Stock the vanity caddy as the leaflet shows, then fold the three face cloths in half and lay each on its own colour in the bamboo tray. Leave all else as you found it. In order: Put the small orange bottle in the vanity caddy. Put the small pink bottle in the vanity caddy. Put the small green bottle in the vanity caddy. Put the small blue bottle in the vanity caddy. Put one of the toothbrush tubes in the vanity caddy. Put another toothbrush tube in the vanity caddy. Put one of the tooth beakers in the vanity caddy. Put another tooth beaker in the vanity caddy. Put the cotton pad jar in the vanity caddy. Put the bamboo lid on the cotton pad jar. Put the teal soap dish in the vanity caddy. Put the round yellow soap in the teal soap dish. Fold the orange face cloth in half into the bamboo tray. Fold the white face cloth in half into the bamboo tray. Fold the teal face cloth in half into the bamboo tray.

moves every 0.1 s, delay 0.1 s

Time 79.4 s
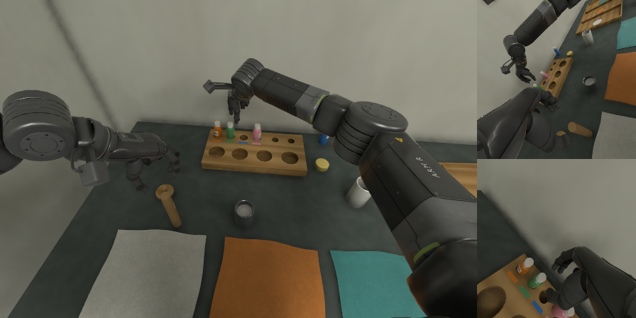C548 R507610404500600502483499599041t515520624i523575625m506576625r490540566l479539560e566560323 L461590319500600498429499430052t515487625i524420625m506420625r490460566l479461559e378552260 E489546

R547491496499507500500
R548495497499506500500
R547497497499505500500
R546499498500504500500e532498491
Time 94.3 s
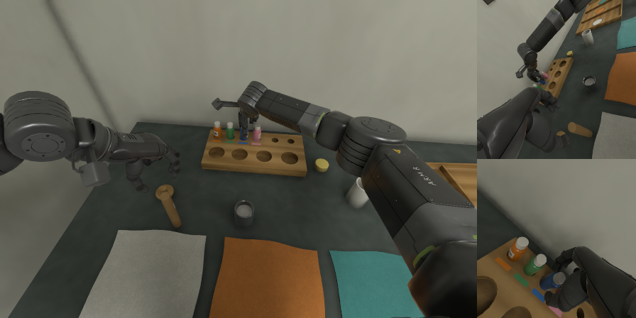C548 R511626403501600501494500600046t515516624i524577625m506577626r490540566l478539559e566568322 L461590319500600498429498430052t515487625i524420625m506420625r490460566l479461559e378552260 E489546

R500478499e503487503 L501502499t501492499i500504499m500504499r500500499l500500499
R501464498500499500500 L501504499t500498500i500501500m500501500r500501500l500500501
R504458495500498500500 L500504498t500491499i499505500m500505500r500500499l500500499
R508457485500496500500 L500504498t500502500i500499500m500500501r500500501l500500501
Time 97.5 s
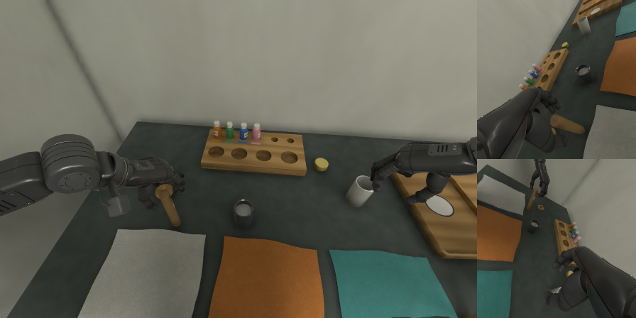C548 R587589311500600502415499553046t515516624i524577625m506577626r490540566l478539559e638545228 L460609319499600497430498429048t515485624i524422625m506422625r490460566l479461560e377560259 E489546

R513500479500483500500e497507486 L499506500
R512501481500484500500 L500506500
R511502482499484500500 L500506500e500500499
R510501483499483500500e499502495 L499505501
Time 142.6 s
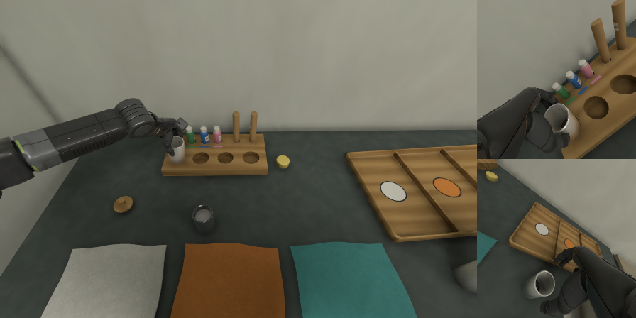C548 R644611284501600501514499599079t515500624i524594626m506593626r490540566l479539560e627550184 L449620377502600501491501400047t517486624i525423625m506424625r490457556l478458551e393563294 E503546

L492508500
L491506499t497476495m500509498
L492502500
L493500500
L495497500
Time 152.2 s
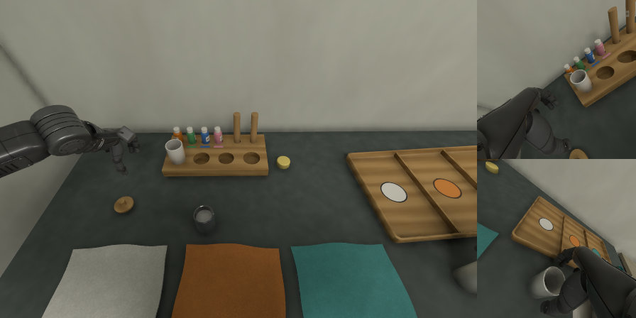C548 R645623284501600500514499599079t515500624i524594626m506593626r490540566l479539560e630551186 L424609347501600499503499400067t515494624i524412625m506412625r490460566l479461559e372554263 E503546

R499507500 L478512472
R500507501 L479513473
R500506501 L484511479
R500504501 L490508487
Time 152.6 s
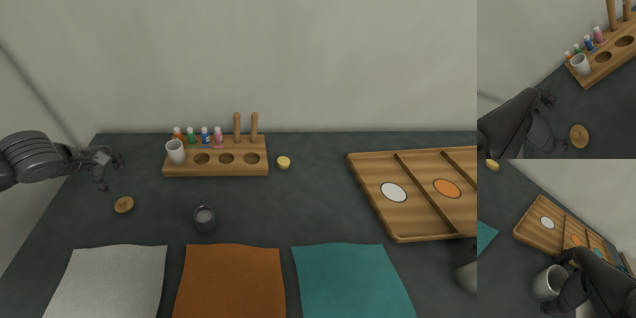C548 R645626284501600501514499599079t515500624i524594626m506593626r490540566l479539560e630551187 L416613336501600498502498400067t515494624i524412625m506412625r490460566l479461559e368552250 E503546

R500502501 L495505495
hold
hold
hold
hold
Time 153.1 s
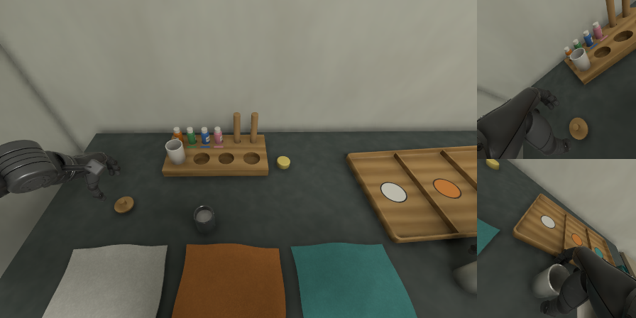C548 R645626284501600500514499599079t515500624i524594626m506593626r490540566l479539560e630551187 L414615334501600498502498400067t515494624i524412625m506412625r490460566l479461559e368552248 E503546

hold
R500500501
L500501502
hold
L500500501
R500499501
Rt500503500i500499500m500498500
Rt500506500i500497500m500495500
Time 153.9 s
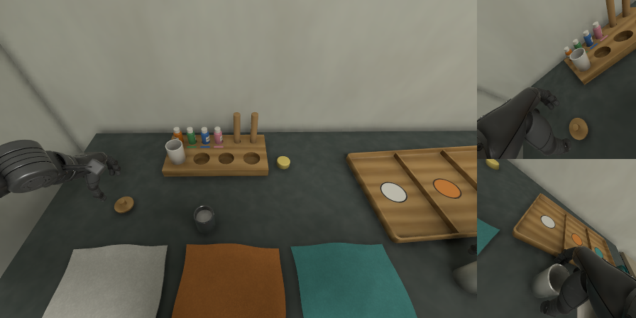C548 R645626284501600501514499599078t515500624i524594626m506593626r490540566l479539560e630551187 L415615334501600498502498400067t515494624i524412625m506412625r490460566l479461559e368552248 E503546

hold
Rt500505500i500497500m500495500
Rt500505500i500497500m500495500
Rt500505500i500497500m500495500
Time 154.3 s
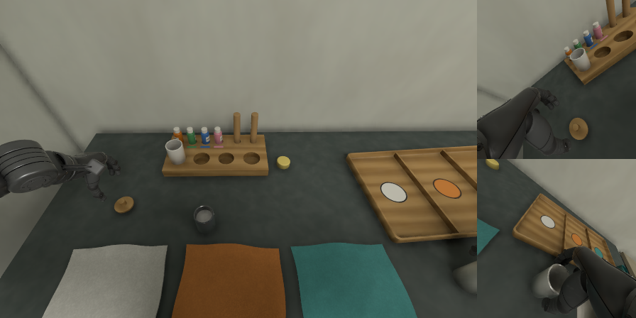C548 R645626284501600500514499599066t515507624i524590626m506587626r490540566l479539560e630551187 L415615334501600498502498400067t515494624i524412625m506412625r490460566l479461559e368552248 E503546

Rt500505500i500497500m500495500
Rt500505500i500497500m500495500
Rt500504500i500497500m500495500
Rt500504500i500497500m500494500
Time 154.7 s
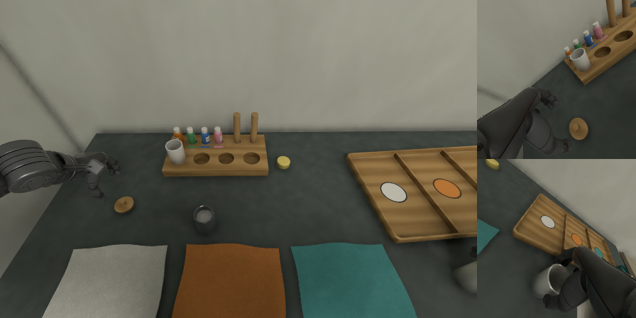C548 R645626284501600500514499599056t515512624i524586626m506581626r490540566l479539560e630551187 L415615334501600498502498400067t515494624i524412625m506412625r490460566l479461559e368552248 E503546

Rt500499500i500496500m500494500
Rm500500499
Ri500496500m500500499
Ri500496499
Ri500496500
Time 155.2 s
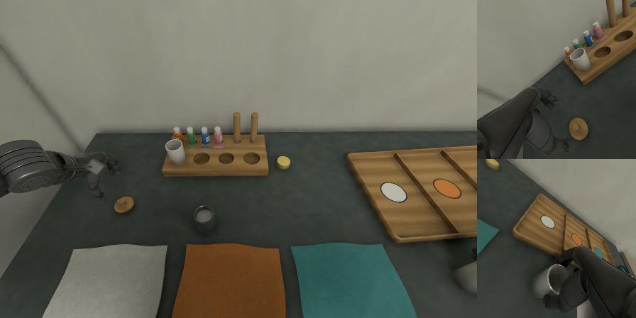C548 R645626284501600500514499599054t515511624i524581626m506580625r490540566l479539560e630551187 L415615334501600498502498400067t515494624i524412625m506412625r490460566l479461559e368552248 E503546

Ri500495500
Ri500495500
R500498501t500502500i500499500
R500490501t500512499i499496499m500495499r500500499l500500499
R500478500t501522497i499492499m500491498r500500497l500500497
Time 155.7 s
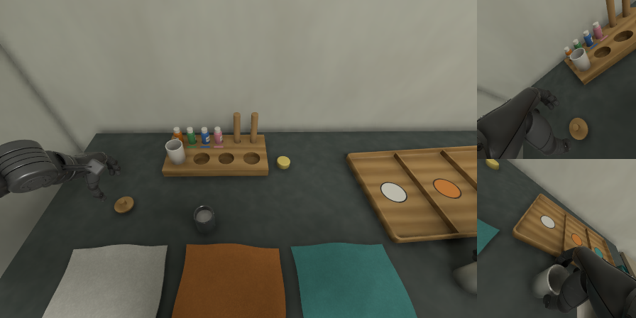C548 R645626284501600500514499599052t515511624i524578626m506579625r490540566l479539560e630551187 L415615334501600498502498400067t515494624i524412625m506412625r490460566l479461559e368552248 E503546

R498466501500499500500t502527495i499487498m500488497l501500497e494499492
R494459504499498500500m500488497r500500497e496499494 Le500501499
R484466513499495500500t502526495i499484497m500486497r500500497l501501498
R473476523500493500500l500500498
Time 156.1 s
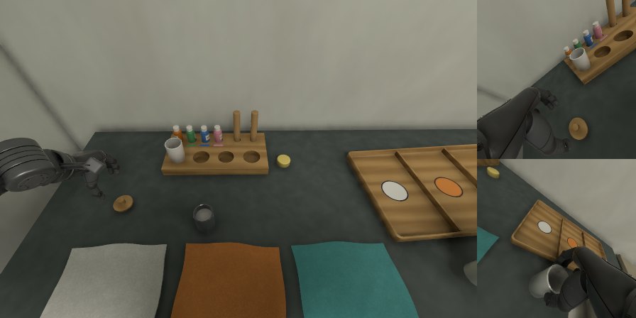C548 R643611284501600500512500599048t515515624i524578625m506578625r491540562l479539557e629550185 L415614334501600498502498400067t515494624i524412625m506412625r490460566l479461559e368551248 E503546

R465489527500493500500r500500497l500500498
R463491528500494500500r499500497l500500498
R462494528500495501500e513504526
R462495527500496501500t502527494r500501498l500501498 Le500500499
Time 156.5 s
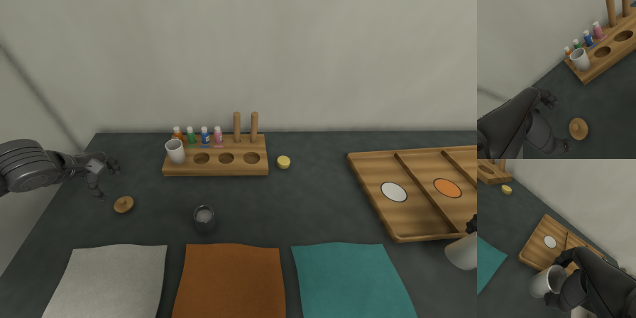C548 R629607295501600500503500600048t515514624i525577625m506577625r490540559l479540554e634549195 L415614334501600498502498400067t515494624i524412625m506412625r490460566l479461559e368552248 E503546

R462495526500496500500e513503532
R462493527500496500500
R462496527500496500500r499501499l500501498
R461496529501496500500
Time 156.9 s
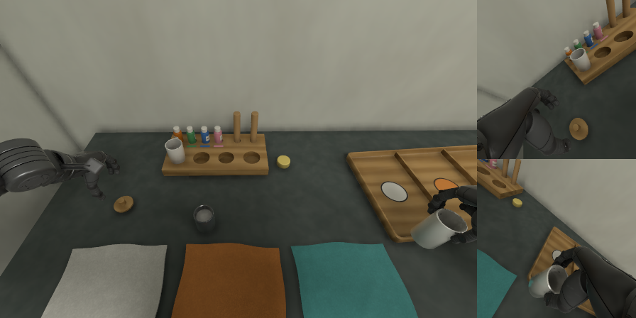C548 R614605305501600500497500600048t515514624i525577625m506577625r491541557l479541552e640549210 L415614334501600498502498400067t515494624i524412625m506412625r490460566l479461559e368552248 E503546

R461498527500496500500
R461498525500496500500r500501499
R460497524500495500500
R459497524500495500500
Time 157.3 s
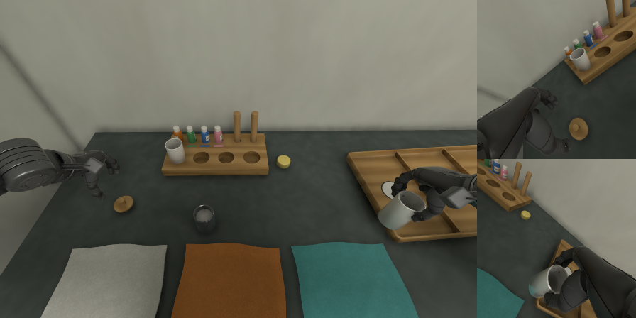C548 R597604316501600500491500600048t515514624i525577625m506577625r490542556l478541551e642549228 L415614334501600498502498400067t515494624i524412625m506412625r490460566l479461559e368552248 E503546

R459498525500496500500
R459499525500496500500
R459498525501495500500e490497551
R460497523501495500500
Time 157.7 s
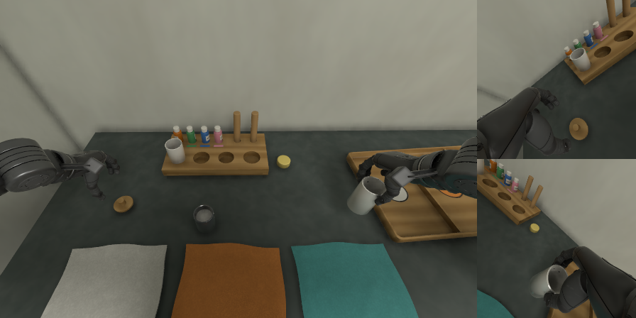C548 R580604326501600500485500599048t515514624i525577625m506577625r490542556l478541551e639549250 L415614334501600498502498400067t515494624i524412625m506412625r490460566l479461559e368552247 E503546

R460497522501496500500
R461498521500496501500
R461498522500496500500
R460498524500496500500
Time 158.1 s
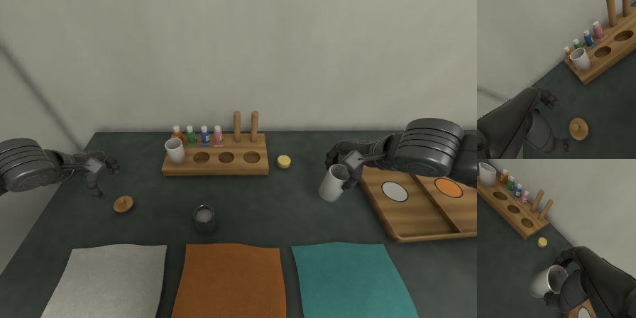C548 R564603335501600500479500598048t515514624i525577625m506577625r490542556l478541551e632549268 L415614334501600498502498400067t515494624i524412625m506412625r490460566l479461559e368552247 E503546

R460499524500496500500e473498542
R460500523501495501500e472497538
R459500521501495500500t503527494i497485497r500501500
R459500520501496500500
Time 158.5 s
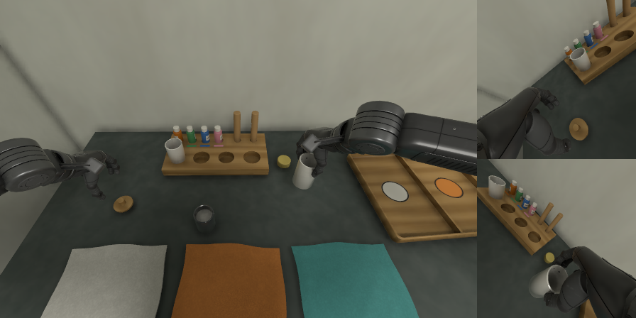C548 R547602345501600501472500596048t515514624i525577625m506577625r490542556l478541551e620548284 L415614334501600498502498400067t515494624i524412625m506412625r490460566l479461559e368552247 E503546

R459499519500496500500
R460499519500496501500
R461498520501496501500
R461499519501496500500e464499523
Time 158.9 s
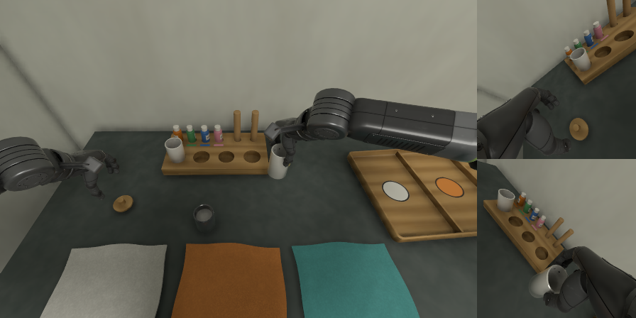C548 R530603353501600500467500594048t516514624i523577625m506577625r490543556l478541551e607549296 L415613333501600498502498400067t515494624i524412625m506412625r490460566l479461559e368552247 E503546

R459499519501496500500e462498522
R458498518501496500500e460499521
R459500518500496500500e460502519
R458498519501497500500e457501516
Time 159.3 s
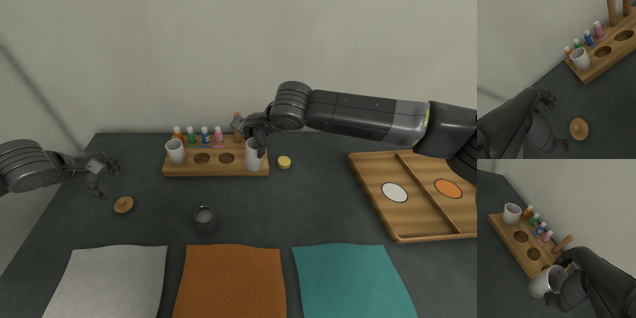C548 R512604361501600500461500592048t516514624i523577625m506577625r490543556l478541551e590549305 L415614334501600498502498400067t515494624i524412625m506412625r490460566l479461559e368552247 E503546

R458498518501498500500e455501514 L501498499
R457499517501498499500e452501512
R458501517t501527494e451503510
R459499517502499499500e451502506
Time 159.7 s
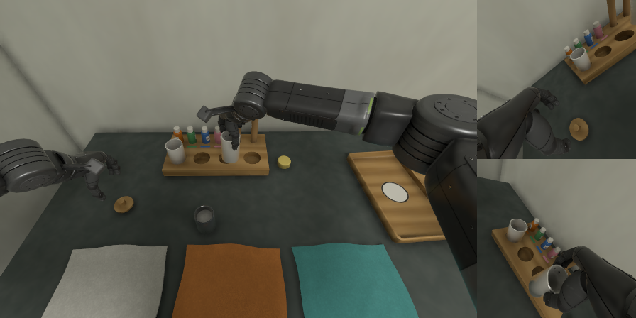C548 R494604369503600500458501591047t516514624i523577625m506577625r490543556l478541551e571550310 L415614334501600498502498400067t515494624i524412625m506412625r490460566l479461559e368552247 E503546

R459499516502499499500e448503503
R459500515502498499500e446503499
R464508512502498498500
R473516509503499497500
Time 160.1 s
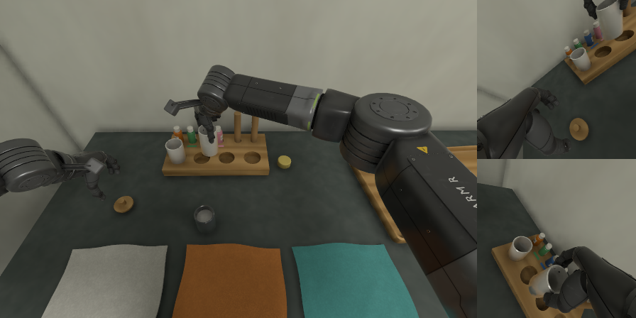C548 R477605376504600502456500590047t516514624i523577625m506577625r490543556l478541551e550552310 L415615334501600498502498400067t515494624i524412625m506412625r490460566l479461559e369552247 E503546

R486521504503499497500
R496518501502500498500
R502511499t500527494m500487496
R501503498501500500500
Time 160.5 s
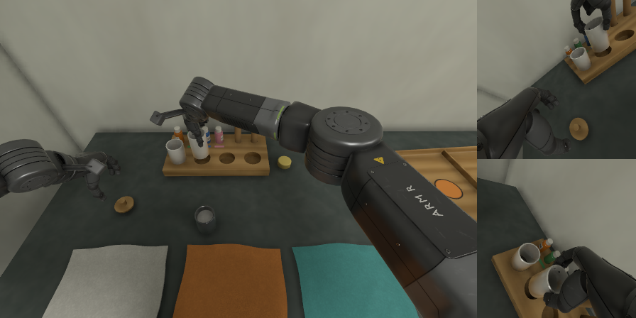C548 R472613378508600504455500589047t516514624i523577625m506577625r490543556l478541551e543556308 L415615334501600498502498400067t515494624i524412625m506412625r490460566l479461559e369552247 E503546

hold
hold
R501498499
hold
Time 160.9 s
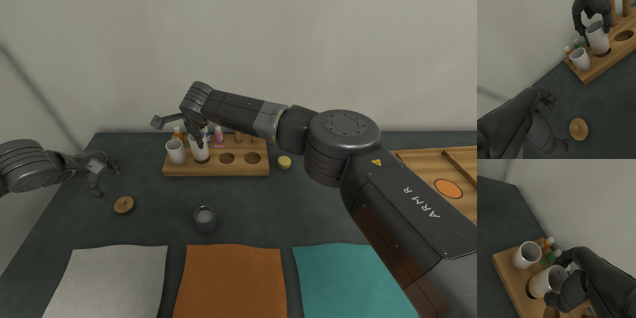C548 R471613378508600505455499589047t515514624i523577625m506577625r490543556l478541551e543556308 L415615334501600498502498400067t515494624i524412625m506412625r490460566l479461559e369552247 E503546

R502498498
R503498498
R503497498i499486498
hold
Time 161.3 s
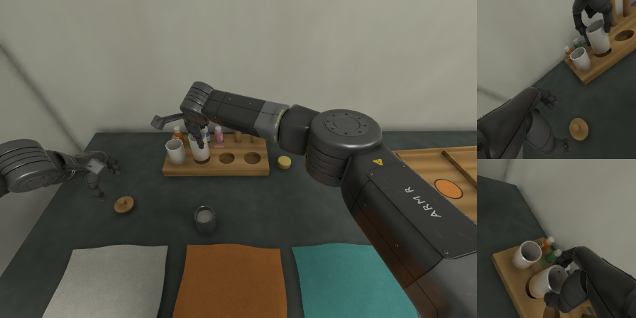C548 R472613378508600505455499589047t515514624i524577625m506577625r490543556l478541551e544556308 L415615334501600498502498400067t515494624i524412625m506412625r490460566l479461559e369552247 E503546

hold
hold
R500500498500500499500
R499501498501500499500
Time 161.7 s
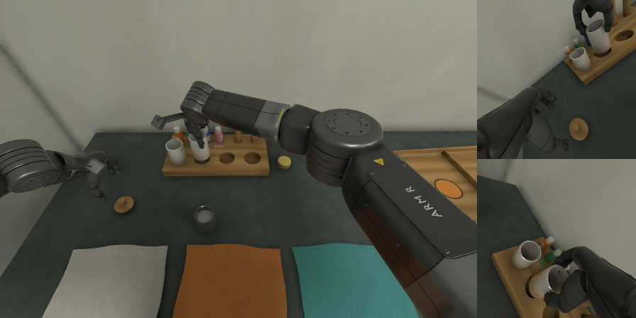C548 R472613377509599505455500589047t515514624i524577626m506577625r490543556l478541551e544556308 L415615334501600498502498400067t515494624i524412625m506412625r490460566l479461559e369552247 E503546

R499503497502500498500e495507499
R499503497502500498500e496509499
R499505497e496509498
R500504499501500499500e496507498
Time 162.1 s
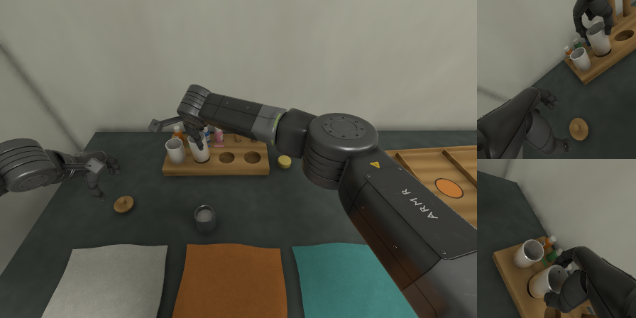C548 R471615377511599507455499589047t515514624i524577626m506577625r490543556l478541551e543558308 L415614334501600498502498400067t515494624i524412625m506412625r490460566l479461559e369552247 E503546

R501503499
R501502499
R501499499501500500500
hold
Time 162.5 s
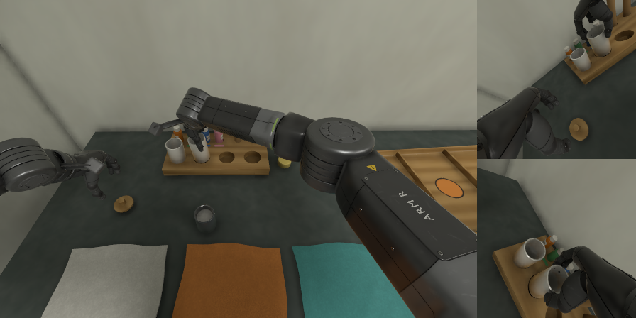C548 R471616377512599508455498589047t515514624i524577626m506577625r490543556l478541551e542560308 L415614334501600498502498400067t515494624i524412625m506412625r490460566l479461559e369552247 E503546

hold
hold
R500499498
hold
R499499498
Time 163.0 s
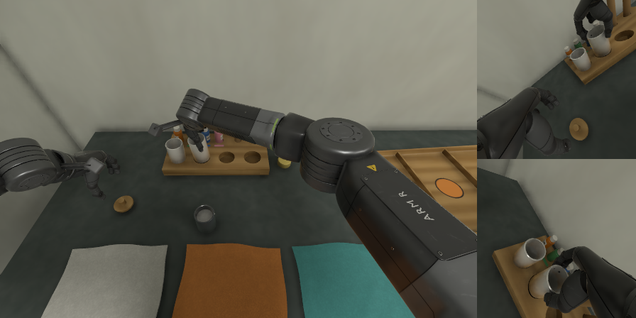C548 R471616376512599508455498589047t515514624i524577626m506577625r490543556l478541551e542560308 L415614334501600498502498400067t515494624i524412625m506412625r490460566l479461559e369552247 E503546

R500499498
R500500498
R501501498
hold
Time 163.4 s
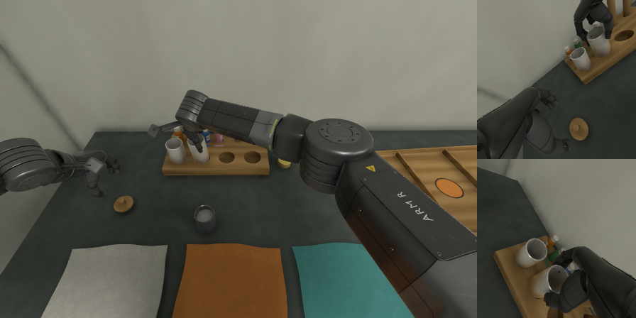C548 R471617376512599508455498589047t515514624i524577626m506577625r490543556l478541551e542560308 L415614334501600498502498400067t515494624i524412625m506412625r490460566l479461559e369552247 E503546

R501500499
R501501499t502527494
R501501499
R501500499
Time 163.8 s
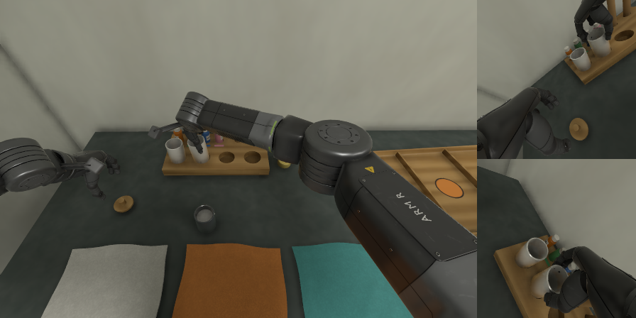C548 R471618376512599508455498589047t515514624i524577626m506577625r490543556l478541551e542561307 L415614334501600498502498400067t515494624i524412625m506412625r490460566l479461559e369552247 E503546

R502500499
hold
hold
hold
R502498499499500501500
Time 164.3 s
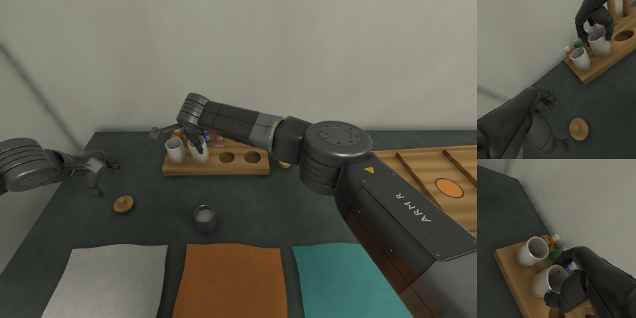C548 R471618376512599508455498589047t515514624i524577626m506577625r490543556l478541551e542561307 L415614334501600498502498400067t515494624i524412625m506412625r490460566l479461559e369552247 E503546

R503499500499500502500
R504500501499500503500
R505502501498500504500
R505502500498500505500
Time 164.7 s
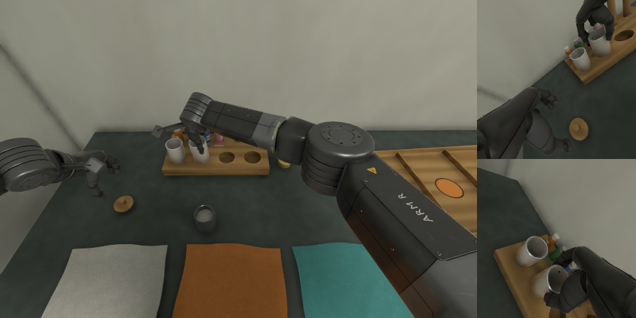C548 R472619377508599506455498589047t515514624i524577626m506577625r490543556l478541551e544562308 L415614334501600498502498400067t515494624i524412625m506412625r490460566l479461559e369552247 E503546

R505502500498500505500
R503501500
R502502500
R500504499500500501500
